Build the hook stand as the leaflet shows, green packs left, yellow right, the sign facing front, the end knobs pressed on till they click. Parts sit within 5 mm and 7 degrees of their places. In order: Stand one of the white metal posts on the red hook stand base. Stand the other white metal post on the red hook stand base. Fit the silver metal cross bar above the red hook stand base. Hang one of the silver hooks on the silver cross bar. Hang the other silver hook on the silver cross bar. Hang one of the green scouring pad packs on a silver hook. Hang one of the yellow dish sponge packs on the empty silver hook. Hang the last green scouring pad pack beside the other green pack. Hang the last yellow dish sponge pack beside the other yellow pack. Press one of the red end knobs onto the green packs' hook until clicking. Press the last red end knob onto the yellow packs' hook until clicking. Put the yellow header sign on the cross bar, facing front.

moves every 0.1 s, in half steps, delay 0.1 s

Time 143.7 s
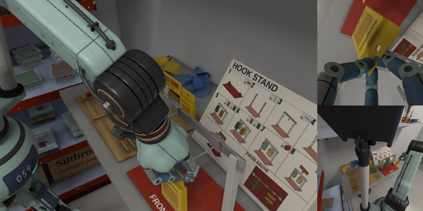C535 R508610346526595519581468550005t500497644i511509649m489509649e424517378

R506500506
R508500505
R508500505
R508500503
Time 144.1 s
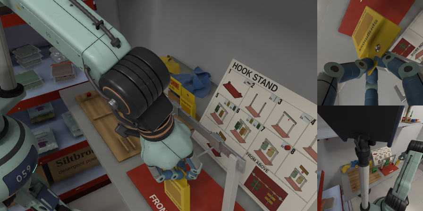C535 R509610347526595519581468550005t500497644i511509649m489509649e425517378

hold
R502500502
hold
hold
R506500504
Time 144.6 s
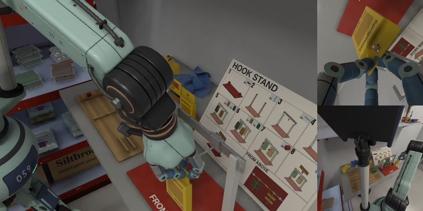C535 R510610347526595519581468550005t500497644i511509649m489509649e426517378

R517498507
R525498510
R527498514
R529498518
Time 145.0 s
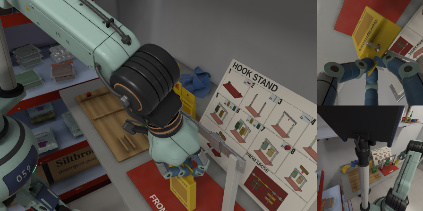C535 R513610349526595519581468550005t500497644i511509649m489509649e427519378

R529498520
R529498520
R529498518
R525500516
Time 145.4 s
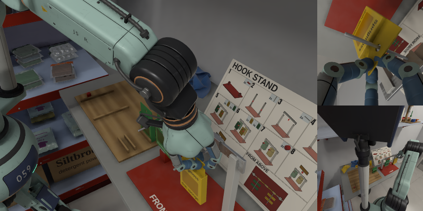C535 R520609353526595519581468550005t500497644i511509649m489509649e431521379

R519500513
R513498509
R508498505
R506500502
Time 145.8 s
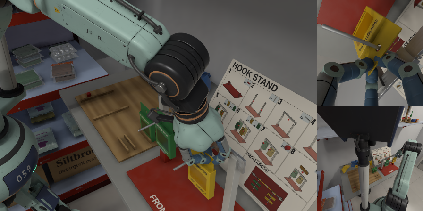C535 R524609355526595519581468550005t500497644i511509649m489509649e433523380

R502502500
R500502500
hold
hold
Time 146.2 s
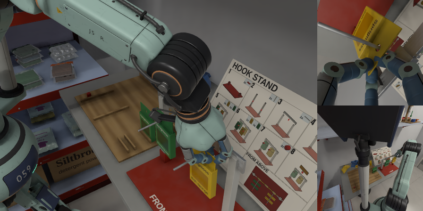C535 R525610356526595519581468550005t500497644i511509649m489509649e434523380

Rt500494500i505503500m495503500
hold
Rt500494500
Rt500493499i505502500m495502500
Rt500492500i504501499m496500499
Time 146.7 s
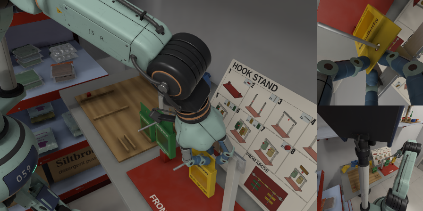C535 R525609356526595519581468550017t500490643i516512649m484512649e434523380

Rt500489502i504500499
Rt500487504i503500499m498499499
Rt500490503i501499499m499500499
Ri501500499m499500499
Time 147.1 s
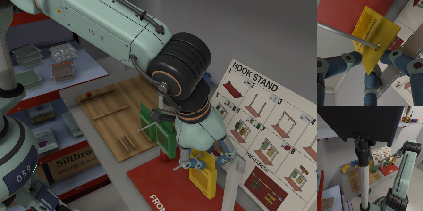C535 R525609356526595519581468550030t500475647i519512648m481512647e434523380

Rt500498500
hold
hold
hold
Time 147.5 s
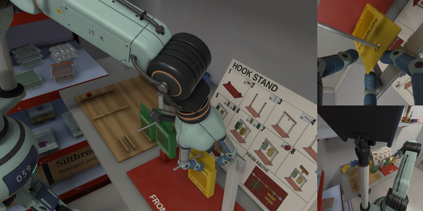C535 R525610356526595519581468550032t500473647i520512647m481512647e434523380

hold
R500488500t500502500i502501500m498501500
R500472502
R500460502
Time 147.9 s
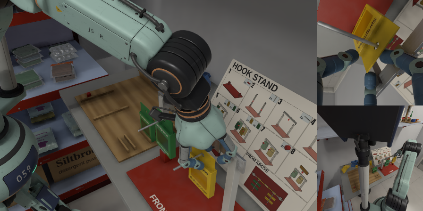C535 R525608356526595519581468549033t500474647i521512647m480512647e433523380

R498454502
R491460513
R482472527
R470480552498500504500
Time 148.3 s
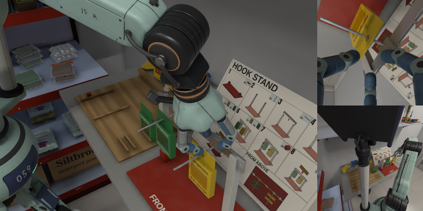C535 R523599359526595519581468549034t500475647i522513647m479513647e429519383

R459486573495500508500
R450494588493500511500
R448500592493500511500
R450500592493500513500
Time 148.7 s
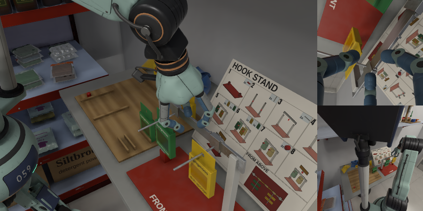C535 R512597376520597514583475551034t500475647i522513647m479513647e421510393

R452498590493500515500
R454496587493500513500
R456498585493502513500
R456498587491502513500
